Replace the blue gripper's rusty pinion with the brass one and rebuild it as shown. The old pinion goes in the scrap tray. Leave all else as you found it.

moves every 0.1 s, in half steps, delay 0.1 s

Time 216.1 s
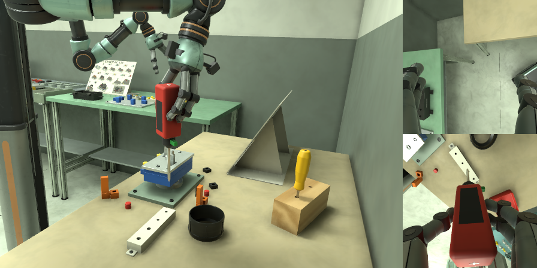C516 R488529396474595483559502419036t500474644i512527646m488527646e425475390 L458517601545588513459533415126t500576645i512426647m488426647e368513586

L498502506
hold
hold
hold
B501500501
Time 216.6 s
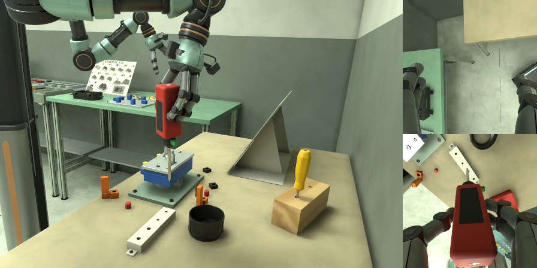C516 R488529397474595483559502419036t500474644i512527646m488527646e425475390 L458517601545588513459533415126t500576645i512426647m488426647e368513587

B507497509
B519492523
B532487539
B543483553
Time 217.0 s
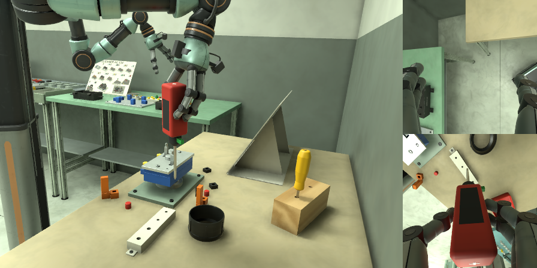C516 R493528400475595483562502421036t500474644i512527646m488527646e433475392 L457517603546588514461534414126t500576645i512426647m488426647e369513587

L515504504 B552480563
B557478569
B556479568
B551481564
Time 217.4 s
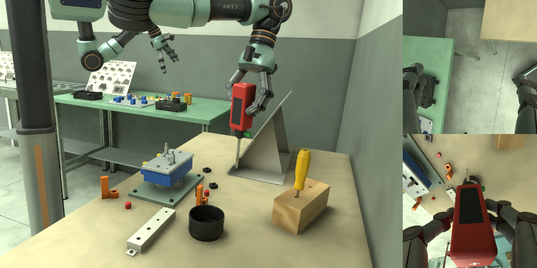C516 R535529423478595479575503433036t500474644i512527646m488527646e475475405 L463517617542588522477534409126t500576645i512426647m488426647e378513585

B545483557
B534487544
B523491529
B510496513
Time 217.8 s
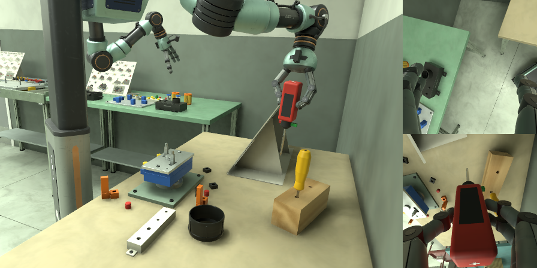C516 R568529453481595475585503447036t500474644i512527646m488527646e511474423 L464517632537588528493533406126t500576645i512426647m488426647e384513586

hold
hold
hold
hold
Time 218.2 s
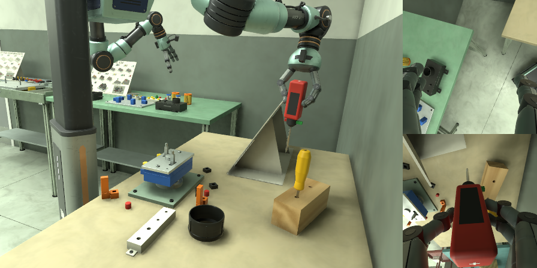C516 R570528456482595474586502449036t500474644i512527646m488527646e515474426 L462517632537588530495534406126t500576645i512426647m488426647e385513585

hold
hold
hold
hold
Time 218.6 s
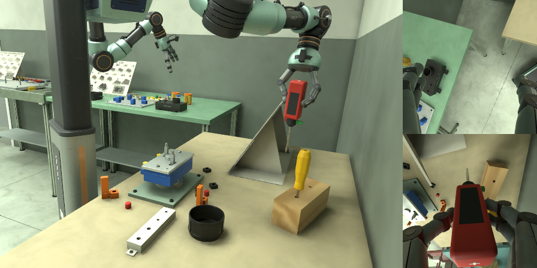C516 R571529457482595474586502449036t500474644i512527646m488527646e516475427 L464517633537588529495533406126t500576645i512426647m488426647e386513585

hold
R507504472497506498500
R523514444494512498500
R535516420491516498500
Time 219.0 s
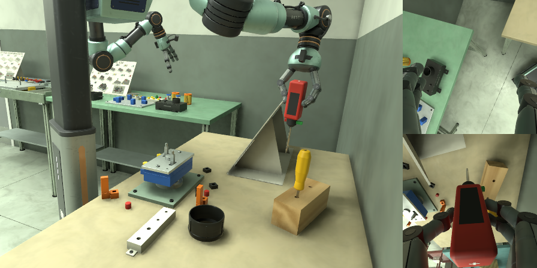C516 R572529454482595474585501447036t500474644i512527646m488527646e516474426 L463517633537588529495533406126t500576645i512426647m488426647e386513585

R539512411491518498500
R536512419491516498500
R524514440493512499500
R510518467496506499500
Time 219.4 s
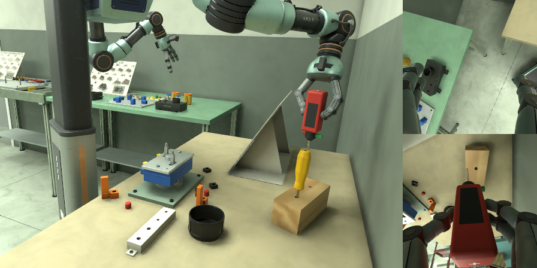C516 R580534437479593471578498437036t500474644i512527646m488527646e517473426 L463517633537588529495533406126t500576645i512426647m488426647e386513585

R501520488
R497520500
R496516502
R497506500
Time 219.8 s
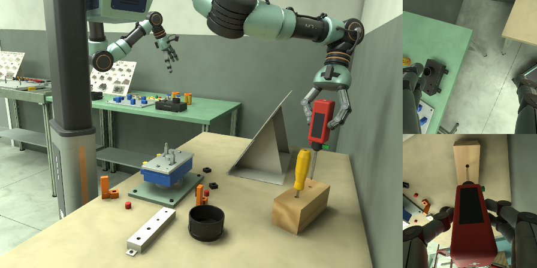C516 R582539432478593470576497435036t500474644i512527646m488527646e518476429 L463517633537588529495533406126t500576645i512426647m488426647e386513585

L497498500
hold
hold
hold
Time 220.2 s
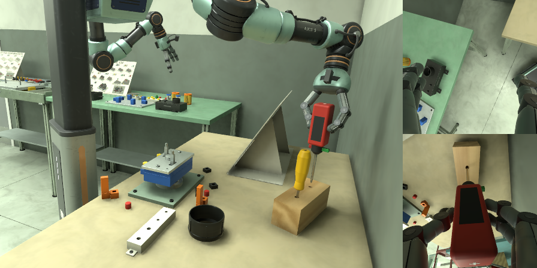C516 R582540432479593470576497435036t500474644i512527646m488527646e518476430 L463517633537588529495533406126t500576645i512426647m488426647e386513585

hold
hold
R496494502
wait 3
R497502500
R496510499498500499500
R494514501
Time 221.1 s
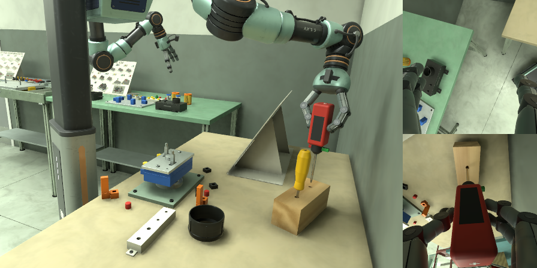C516 R582541432479593470576496435036t500474644i512527646m488527646e518477430 L463517633537588529495533406126t500576645i512426647m488426647e386513585

R496516499
R497524500
R496534502
R496542502
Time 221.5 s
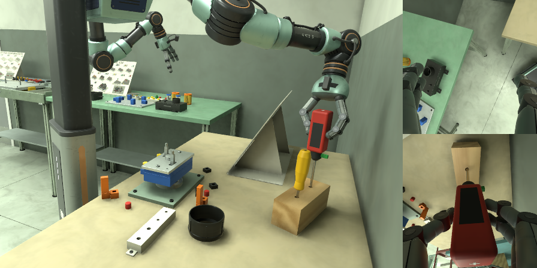C516 R582546432479593469576496435036t500474644i512527646m488527646e517479432 L463517633537588529495533406126t500576645i512426647m488426647e386513585

R498546503
R497542500
R497536500
R496518502
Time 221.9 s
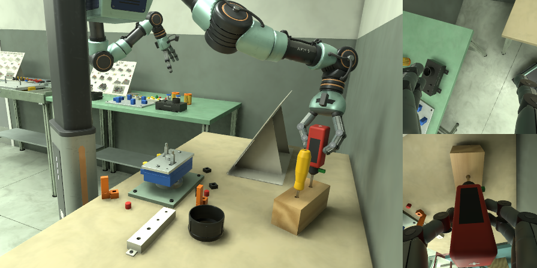C516 R582556432479593469576496435036t500474644i512527646m488527646e517484438 L463517633537588529495533406126t500576645i512426647m488426647e386513585

R496502502
hold
hold
hold
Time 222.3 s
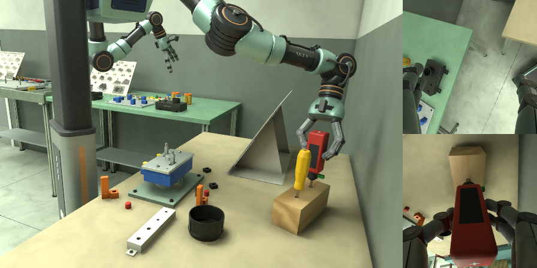C516 R582559432479593469576496435036t500474644i512527646m488527646e518485440 L463517633537588529495533406126t500576645i512426647m488426647e386513585

hold
R497498500t500515495i500488497m500488497
Rt500500501i500499500m500499500
Rt500499500i500501500m500501500
Rt500497500i500503500m500503500
Rt500497499i500503500m500503500
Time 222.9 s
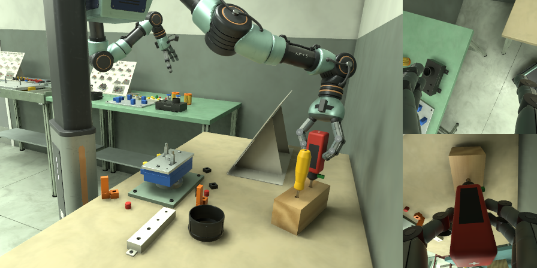C516 R582559432479593469576496435039t500472645i512528646m488529647e518485440 L463517633537588529495533406126t500576645i512426647m488426647e386513585

Rt500493500i500507500m500507500
Rt500493501i500506500
Rt500494501
Rm500502500
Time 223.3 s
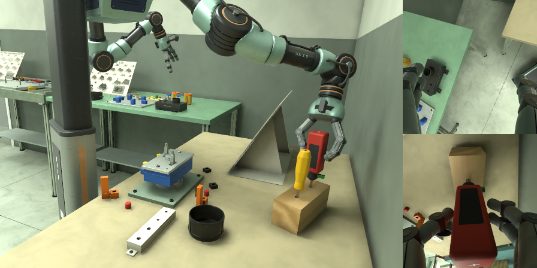C516 R582559432479593469576496435050t500467645i512534646m488534647e518485440 L463517633537588529495533406126t500576645i512426647m488426647e386513585

hold
R497480500t500499500
R497450500
R497426500
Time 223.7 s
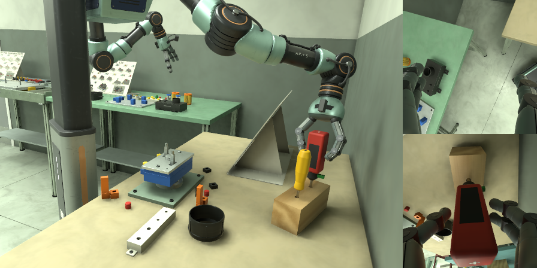C516 R582558432479593469576496435055t500464645i512536646m488536647e517484439 L463517633537588529495533406126t500576645i512426647m488426647e386513585

R496414499
R491416505501498498500
R484420520503492500500
R467444545504478498500
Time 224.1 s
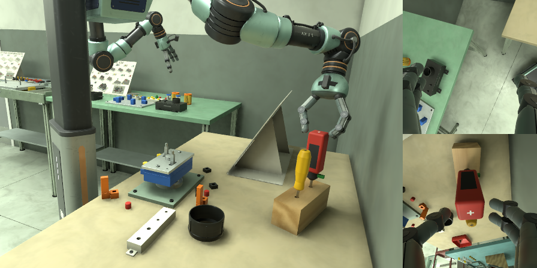C516 R582542433480593469577495436055t500463645i512536646m488536647e517477430 L463517633537588529495533406126t500576645i512426647m488426647e386513585

R446482575508462496500
R433512582510458497500
R433522569511462499500
R446522549508470499500
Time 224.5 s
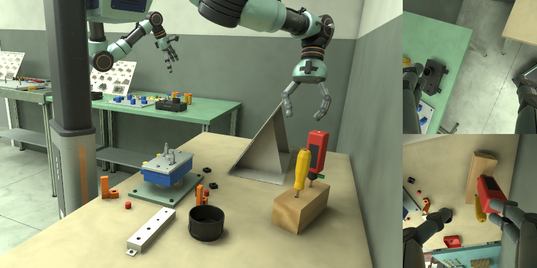C516 R572536446490595469590495456055t500463645i512536646m488536647e513470420 L463517633537588529495533406126t500576645i512426647m488426647e386513585

R461520530506480499500
R476512514504490501500
R489504504
hold
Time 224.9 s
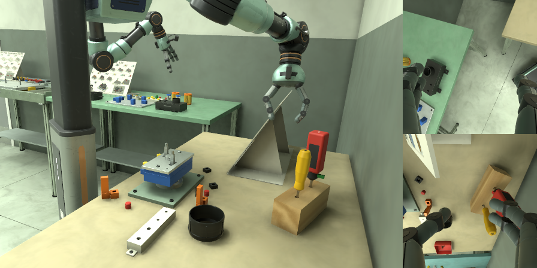C516 R564541454495596472596496471055t500463645i512536646m488536647e510469417 L463517633537588529495533406126t500576645i512426647m488426647e386513585

hold
hold
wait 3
R498498499
hold
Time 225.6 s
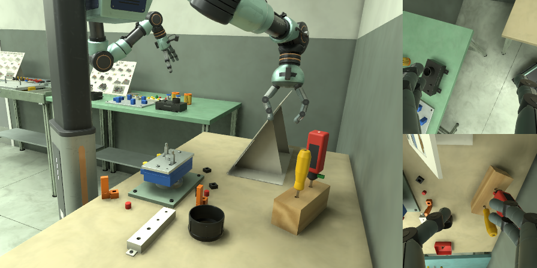C516 R564541454495596473596497471055t500463645i512536646m488536647e510469417 L463517633537588529495533406126t500576645i512426647m488426647e386513585

hold
hold
B499501497
B496506487
B491512472
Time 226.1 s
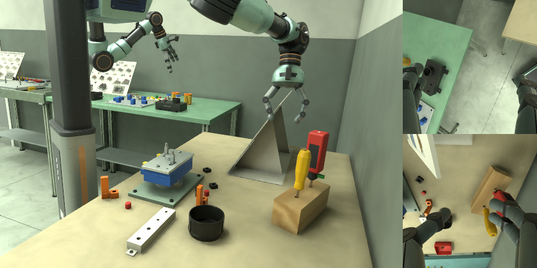C516 R563541453494596473595497470055t500463645i512536646m488536647e507469416 L464517633537588529494533406126t500576645i512426647m488426647e386513586

B487519458
B483524446
B481528438
B479532430
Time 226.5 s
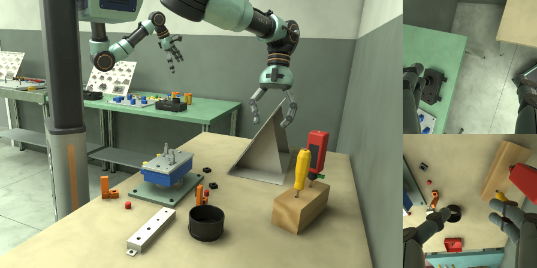C516 R548541439491596473592497460055t500463645i512536646m488536647e490468409 L469517629540588525484533407126t500576645i512426647m488426647e386513591

B479533428
B478533427
B479531428
B481528436
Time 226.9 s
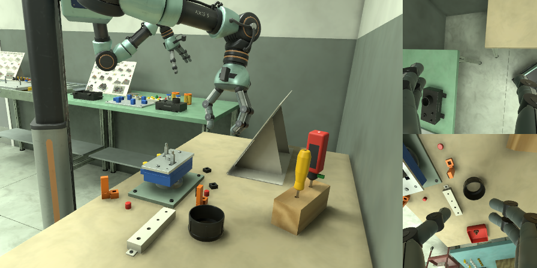C516 R514541418486596476581497441055t500463645i512536646m488536647e450469401 L477517620544588516464533413126t500576645i512426647m488426647e389513600

B483525443
B487519457
B491513470
B495507484
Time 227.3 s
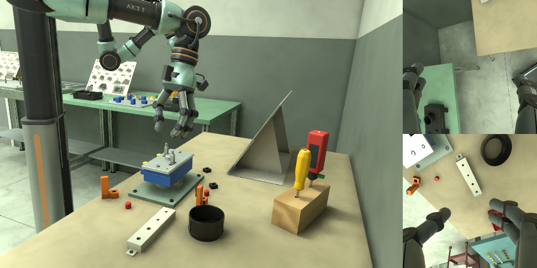C516 R484541407482596479570497428055t500463645i512536646m488536647e420469400 L482517613547588508451533420126t500576645i512426647m488426647e392513607

hold
hold
hold
hold
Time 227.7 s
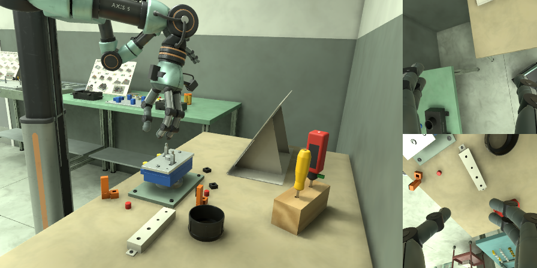C516 R480541405481596479568497426055t500463645i512536646m488536647e414469401 L484517611547588507448533421126t500576645i512426647m488426647e393513608

hold
hold
hold
hold
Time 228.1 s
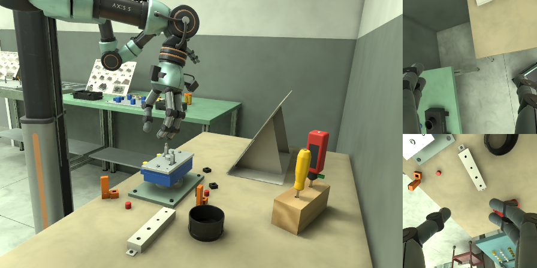C516 R480541405482596479568497426055t500463645i512536646m488536647e414469401 L484517611547588507448533421126t500576645i512426647m488426647e393513608

hold
R514522521501490498500t500505500i500495500m500495500
R530546546505478497500t500512500i500488500m500488500
R543564572509460495500m500488500
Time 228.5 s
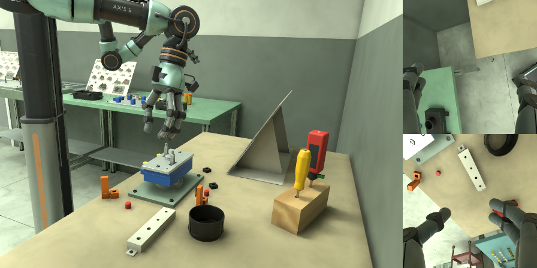C516 R481543406482596479570497428054t500464645i512535646m488535647e414473403 L484517611547588507448533421126t500576645i512426647m488426647e393513608

R553570585511442493500t500504500i500497500m500497500
R556572590511436493500t500513496i500490497m500490497
R560572593512434494500t500503500i500498500m500497500
R561570591515434497500t500512497i500491498m500490498
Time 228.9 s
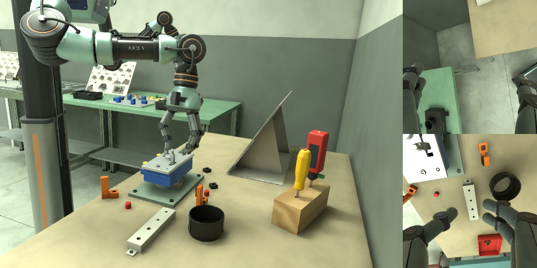C516 R492558423493598482591499458034t500475645i512526646m488526646e417497423 L484517611547588507448533421126t500576645i512426647m488426647e393513608

R561570591515434497500t500496502i500501501m500501501
R559568590516434500500i500501501m500502501
R556568587514436501500t500494502
R550564575512442501500
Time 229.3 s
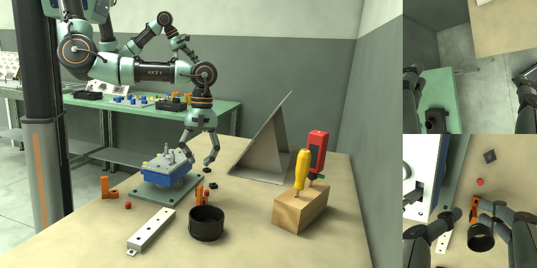C516 R508575445500600494599501512028t500477645i512522646m488522646e430507449 L484517611547588507448533421126t500576645i512426647m488426647e393513608

R540558559509454502500
R525548540507474501500
R511536521503490500500
R502520507
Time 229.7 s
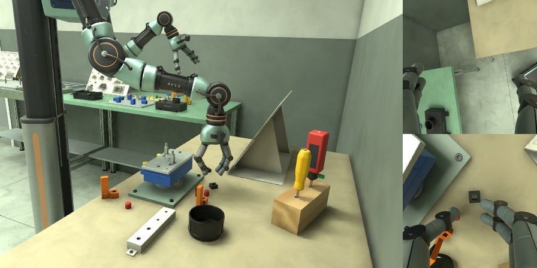C516 R516587456499600500592501538029t500476645i512523646m488523647e439506457 L484517611547588507448533421126t500576645i512426647m488426647e393513608

hold
R497498500
hold
R497500500
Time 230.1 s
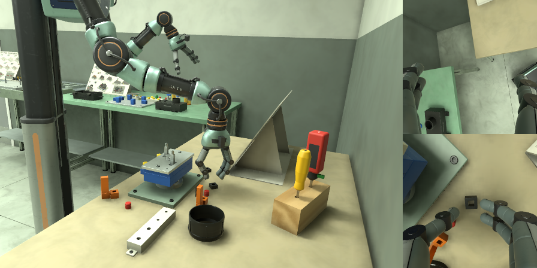C516 R516589457500600500592500539029t500476645i512523646m488523647e441505459 L484517611547588507448533421126t500576645i512426647m488426647e393513608

R499510502
R500522503500498500500
R502526501
R500522500
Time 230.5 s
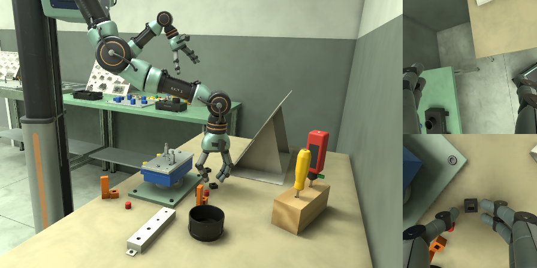C516 R516593458499600500592501540029t500476645i512523646m488523647e442505460 L484517611547588507448533421126t500576645i512426647m488426647e393513608

R497518500
R497516500
hold
R497502500
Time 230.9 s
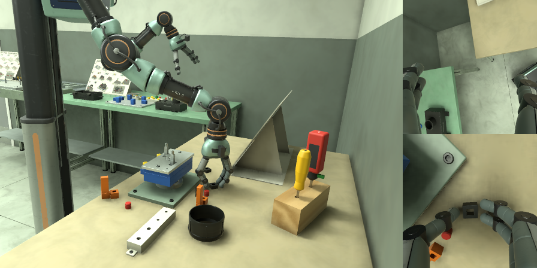C516 R516597457499600500592501540029t500476645i512523646m488523647e445503461 L484517611547588507448533421126t500576645i512426647m488426647e393513608

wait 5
R498500499
hold
hold
Rt500504500i500496500m500497500
Rt500505500m500496500
Ri500496500
Rt500505500i500496500m500496500
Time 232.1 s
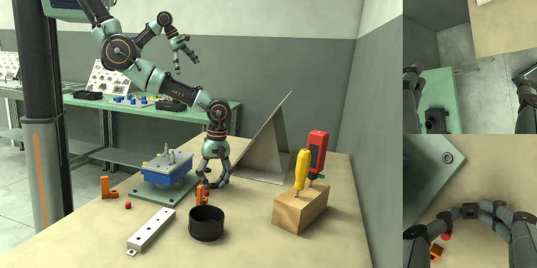C516 R517597457500600500592500540025t500479645i512520646m488521646e446503461 L484517611547588507448533421126t500576645i512426647m488426647e393513608

Rt500505500i500496500m500496500
Rt500502500i500496500m500496500
Ri500499500m500499500
Rt500505498i500497499m500497499
Rt500509497i500495498m500495498
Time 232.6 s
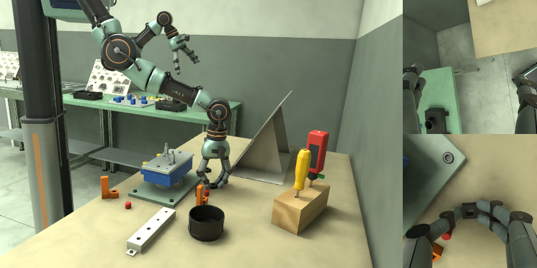C516 R516597457500600500592500540020t500481646i512517647m488518647e446503461 L484517611547588507448533421126t500576645i512426647m488426647e393513608

Rt500510496i500494498
Rm500494498
Ri500493498
hold
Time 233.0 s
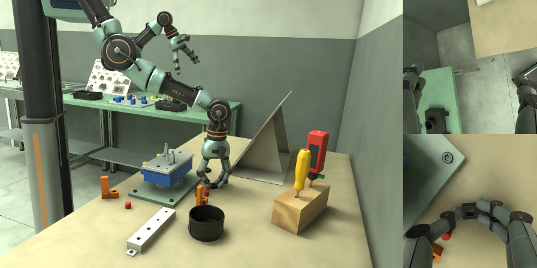C516 R517597457500600500592500540018t500483645i512517646m488518646e446503461 L484517611547588507448533421126t500576645i512426647m488426647e393513608

hold
R497490500
R497476500
R492456501500494500500
R482440501500484500500
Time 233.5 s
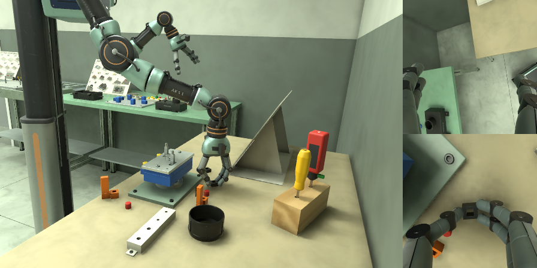C516 R516594458500600500592500540018t500483645i512517646m488518646e444504460 L484517611547588507448533421126t500576645i512426647m488426647e393513608

R465428503500468500500
R449418506500452500500
R431418510500444500500
R417418511500438500500
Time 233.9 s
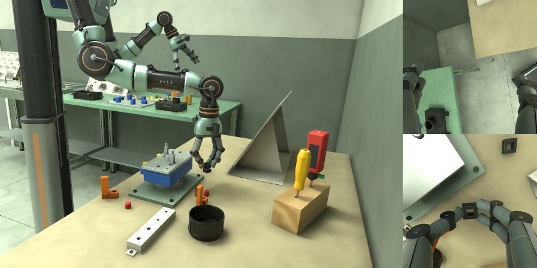C516 R508579459500600500577500563018t500483645i512517646m488518646e431509455 L484517611547588507448533421126t500576645i512426647m488426647e393513608

R409424512500436503500
R409432512500438503500
R412444512500454503500
R423456511502476501500
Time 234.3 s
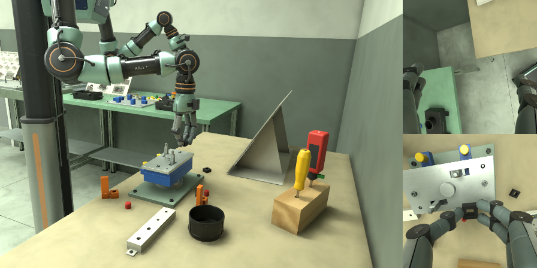C516 R487562462500600499540500592018t500483645i512517646m488518646e410510445 L484517611547588507448533421126t500576645i512426647m488426647e393513608

R443468508502492501500
R458480505
R475490503
hold
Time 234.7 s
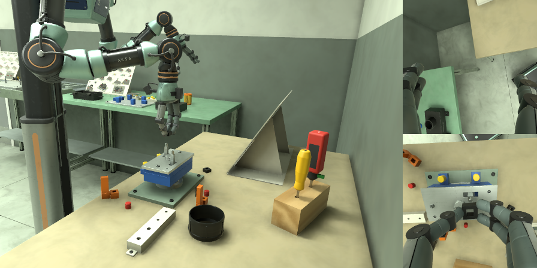C516 R478557463500600500537500593018t500483645i512517646m488518646e403509442 L484517611547588507448533421126t500576645i512426647m488426647e393513608

hold
R499514502503502500500
R497528500504504498500
R496532502503504500500
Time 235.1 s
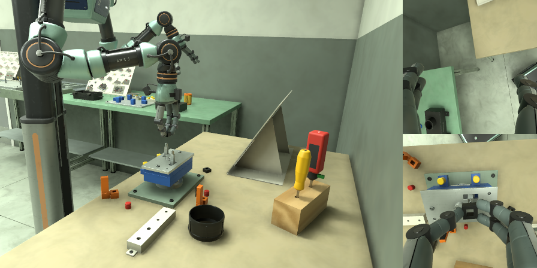C516 R478559463500600501538499593018t500483645i512517646m488518646e402509441 L484517611547588507448533421126t500576645i512426647m488426647e393513608

R497524500
R499518502
R499516502
R497520500
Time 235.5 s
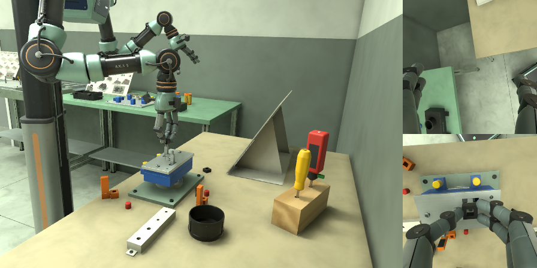C516 R478565463500600502539498592018t500483645i512517646m488518646e401510443 L484517611547588507448533421126t500576645i512426647m488426647e393513608

R497524500
R497526500
R497528500
R497526500
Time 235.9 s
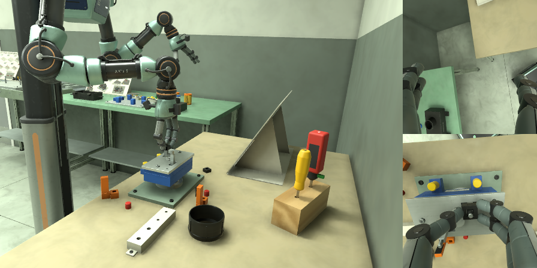C516 R478571463500600502539498592018t500483645i512517647m488518646e400511446 L484517611547588507448533421126t500576645i512426647m488426647e393513608

R497524500
hold
R497502500
hold
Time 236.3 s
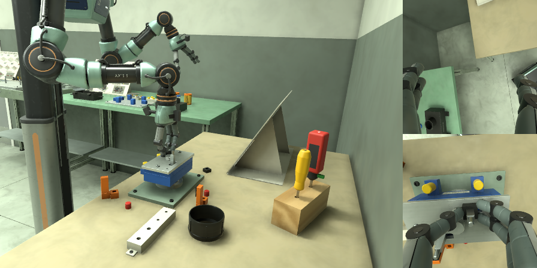C516 R478574463500600502539498592018t500483645i512517647m488518646e400511447 L484517611547588507448533421126t500576645i512426647m488426647e393513608

hold
Rt500504499i500496499m500496499
Rt500500499i500499500m500499500
Rt500498500i500502500m500502500
Rt500497500i500503500m500503500
R496500499t500497500i500504500m500504500
Rt500496500i500504500m500504500
Ri500504500m500504500
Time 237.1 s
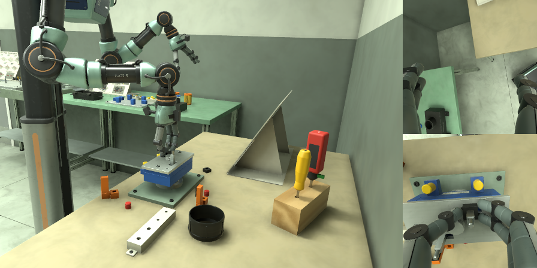C516 R478574463500600502539498592022t500481645i512520647m488520646e400511447 L484517611547588507448533421126t500576645i512426647m488426647e393513608

Rt500497500
R500488500t500497501m500503500
R500470500i500502500
R507450501501502498500t500499501i500501500m500500501
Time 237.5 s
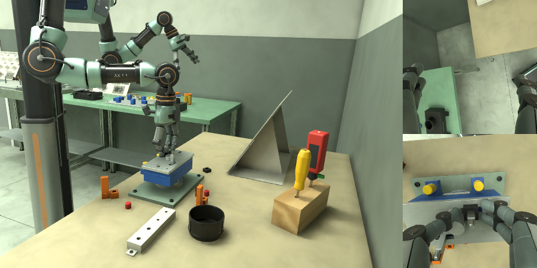C516 R478574463500600502539498592029t500477645i512523647m488523646e400511447 L484517611547588507448533421126t500576645i512426647m488426647e393513608

R520436503500504500500i500499500m500499500
R546450519500514500500i500499500
R575486541499526502500
R591520559497532500500
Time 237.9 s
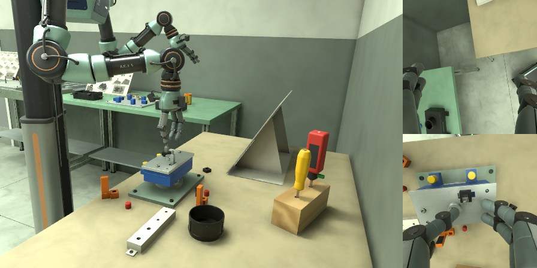C516 R483563465501600502543498590030t500476646i512523647m488524647e405511446 L483517611547588507448533421126t500576645i512426647m488426647e393513608

R592538570497534500500
R578552569497534500500
R566564565498534499500
R552572554498530499500
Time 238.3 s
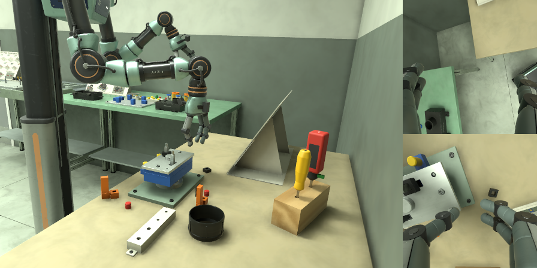C516 R502571478499600501564500577030t500476646i512523647m488523647e423513467 L484517611547588507448533421126t500576645i512426647m488426647e393513608

R536572536498522499500
R520562520500514497500
R508548509
R502530501
